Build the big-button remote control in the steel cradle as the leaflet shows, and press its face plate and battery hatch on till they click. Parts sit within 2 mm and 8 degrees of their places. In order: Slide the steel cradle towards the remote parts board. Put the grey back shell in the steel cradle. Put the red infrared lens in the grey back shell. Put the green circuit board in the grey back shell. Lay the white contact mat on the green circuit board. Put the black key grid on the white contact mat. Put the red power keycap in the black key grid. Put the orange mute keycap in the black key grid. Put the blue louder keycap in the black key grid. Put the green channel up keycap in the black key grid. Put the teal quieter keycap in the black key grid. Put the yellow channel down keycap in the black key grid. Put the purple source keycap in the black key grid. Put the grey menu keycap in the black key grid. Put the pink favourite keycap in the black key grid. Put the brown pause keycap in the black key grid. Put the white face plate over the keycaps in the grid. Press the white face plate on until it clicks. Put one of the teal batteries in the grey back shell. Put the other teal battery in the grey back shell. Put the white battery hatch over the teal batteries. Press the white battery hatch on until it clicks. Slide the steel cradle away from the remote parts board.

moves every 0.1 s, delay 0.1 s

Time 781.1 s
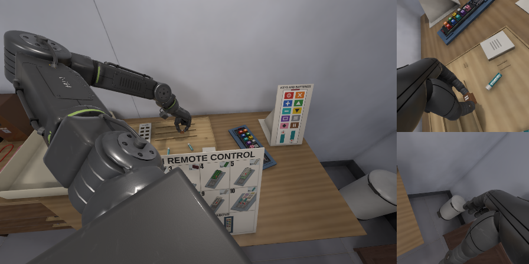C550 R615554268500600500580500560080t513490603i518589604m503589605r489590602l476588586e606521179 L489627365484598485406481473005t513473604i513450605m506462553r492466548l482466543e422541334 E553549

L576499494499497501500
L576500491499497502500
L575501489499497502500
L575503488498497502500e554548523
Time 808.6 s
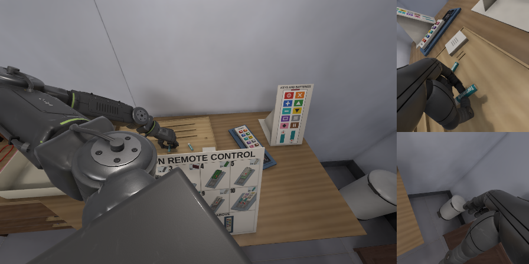C549 R615553268500600500580500560080t513490603i518589604m503589605r489590602l476588586e606521179 L473638351500600500400500494001t514471590i515452592m505463554r492465548l482465544e409544319 E553549

L562486528
L566488528500500499500
L568489525
L569490523501499499500
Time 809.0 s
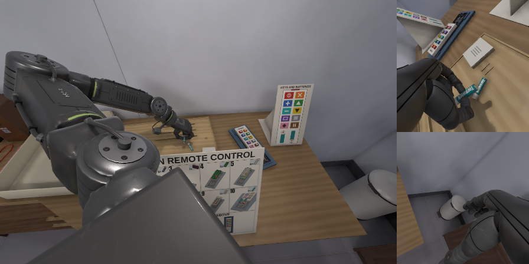C550 R615554268500600500580500560080t513490603i518589604m503589605r489590602l476588586e606521179 L488634359499600499400499495001t514471590i515452592m505463554r492465548l482465544e416545328 E553549

L570492519502498499500
L571493515503496500500
L572494509504495500500
L573495503504493500500
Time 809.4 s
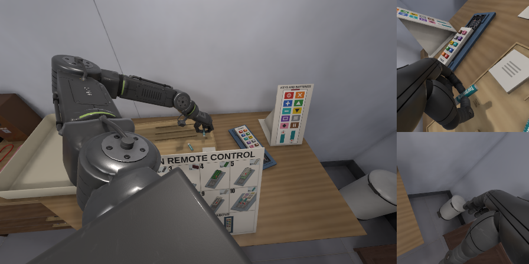C550 R615554268500600500580500560080t513490603i518589604m503589605r489590602l476588586e606521179 L510632365500600500400499494001t514471590i515452592m505463554r492465548l482465544e428552339 E553549

L572496495505491500500
L571498487506490500500
L569501477508488500500e551522517
L566502468509487500500e555523514
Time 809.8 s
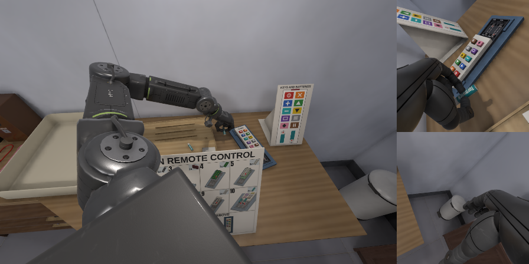C550 R615554268500600500580500560080t513490603i518589604m503589605r489590602l476588586e605521178 L532631365498600503401499486001t514471590i515452592m505463554r492465548l482465544e442560346 E553549

L562504460509486500500e558526510
L558505454509485500500e560529506
L552507451509485501500e562531501
L545509451509486501500e560530497
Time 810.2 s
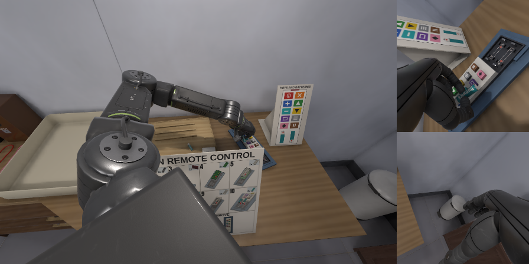C550 R615554268500600500580500560080t513490603i518589604m503589605r489590602l476588586e605521178 L551633355496599511404499472001t514471590i515452592m505463554r492465548l482465544e459567350 E553549

L533512460507489501500
L521515472505492500500
L511512484
hold
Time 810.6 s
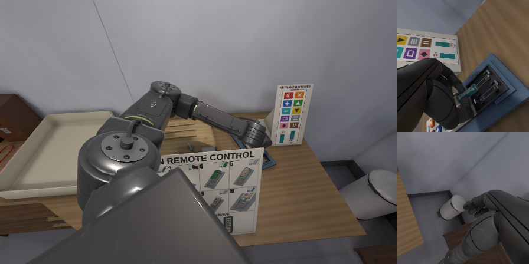C550 R615554268500600500580500560080t513490603i518589604m503589605r489590602l476588586e605521179 L563637342493598517409500459001t514471590i515452592m505463554r492465548l482465544e474576349 E553549

hold
hold
hold
L498502499500499500500
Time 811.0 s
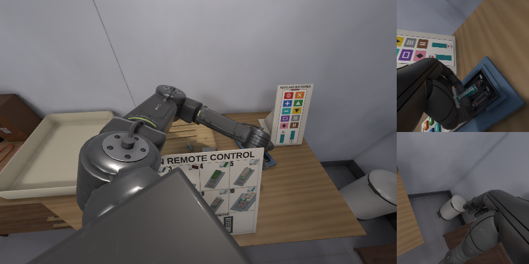C550 R615554268500600500580500560080t513490603i518589604m503589605r489590602l476588586e605521178 L564639341493598518409501458001t514471590i515452592m505463554r492465548l482465544e477578348 E553549

L497505499
L497509499500498500500
L498511499
L499511498
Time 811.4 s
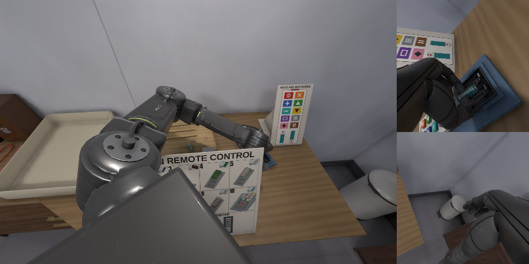C550 R615554268500600500580500560080t513490603i518589604m503589605r489590602l476588586e605521178 L564641341492598518410501457001t514471590i515452592m505463554r492465548l482465544e477578348 E553549

L500509497
L500506497499500500500
L500503498498500499500
L499502499496500498500
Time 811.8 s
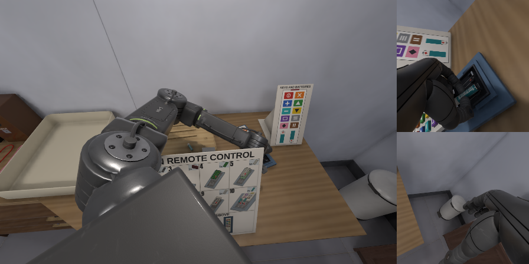C550 R615554268500600500580500560080t513490603i518589604m503589605r489590602l476588586e605521179 L564644340493598517410501456001t514471590i515452592m505463554r492465548l482465544e477580347 E553549

L499501500495500498500
L499501500493500497500
L499501500492500497500
L499501500492500496500i501504497
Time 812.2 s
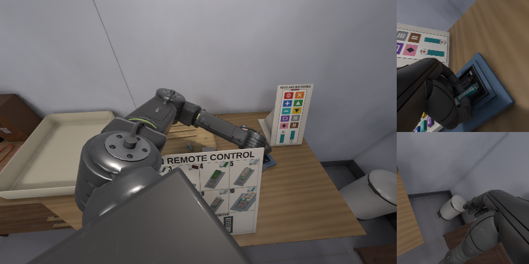C550 R615554268500600500580500560080t513490603i518589604m503589605r489590602l476588586e605521178 L564644340495599512410501456001t514471590i515452592m505463554r492465548l482465544e476580347 E553549

L499501500492500497500
L499501500494500497500
L499501500496500498500t501497499i501503498
Lt500499500i500501500
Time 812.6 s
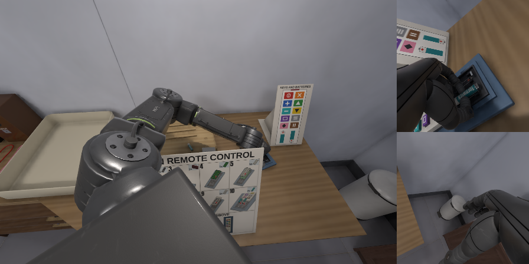C550 R615554268500600500580500560080t513490603i518589604m503589605r489590602l476588586e605521178 L564645340498600504410500456001t514471590i516452591m505463554r492465548l482465544e474580348 E553549

Lt500501500i500499500
Lt500502500
Lt500503500i500498500
Lt500504501i499498500
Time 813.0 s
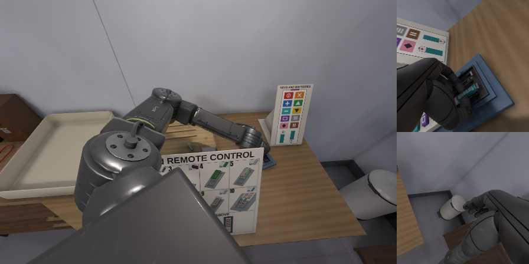C550 R615554268500600500580500560080t513490603i518589604m503589605r489590602l476588586e605521179 L564645340498600503410500456002t514471590i516451592m505463554r492465548l482465544e473580348 E553549

Lt500507501i499494500m500500501r500500501l500500501
L499500499t500507501m500501504l500500502
Lt500507501m500501506r500503503l500501503
L499499499t500507502m500501506r500501505l500500503
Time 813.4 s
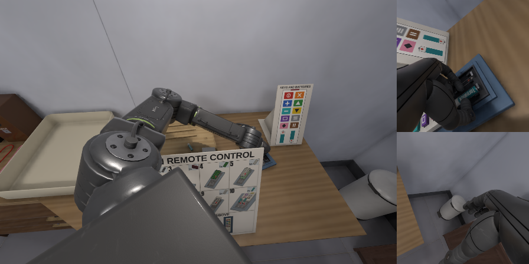C550 R615554268500600500580500560080t513490603i518589604m503589605r489590602l476588586e605521178 L564645340498600503410500456008t514475589i515445592m505464557r492465550l482466546e473580348 E553549

L498491499t500507502m500500504l500501504
L498480499t500508502i500499500m500500503l501501502
L497467500t500505501r500500502l501501502
L493461501t500498500
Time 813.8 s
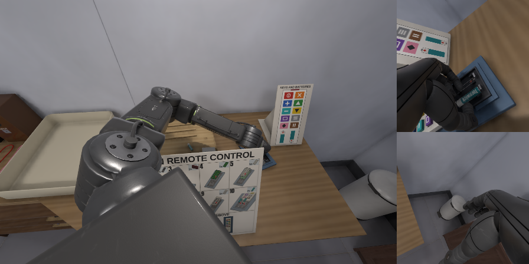C550 R615554268500600500580500560080t513490603i518589604m503589605r489590602l476588586e605521178 L564642340499600503410500456015t514481591i515444592m505464562r492466554l482467549e473579348 E553549

L475468505499499500500
L455482508t500496500e457476504
L438495512499499500500
L429502514499498500500
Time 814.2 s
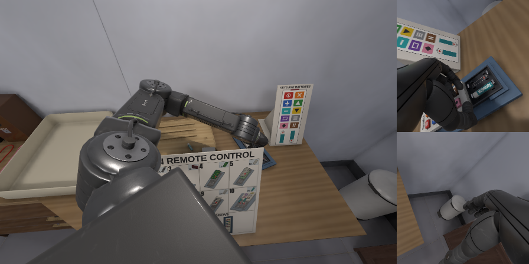C550 R615554268500600500580500560080t513490603i518589604m503589605r489590602l476588586e605521178 L556633341499600503410500455012t514478591i515444592m505464562r492466555l482467550e466573350 E553549

L425506514
L424507515499498500500
L423507515
L423508515499498500500
